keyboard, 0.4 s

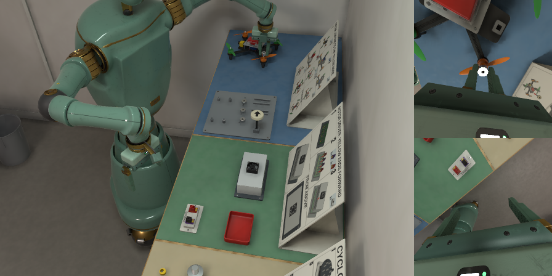R -224 939 857, 0 100 0, -60 0 -80, 110. L 215 1073 1715, 0 100 1, 96 0 -26, 22. Base. Camera 2006, -3 68 73, 100 4 0

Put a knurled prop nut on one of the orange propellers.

L> f3 x6
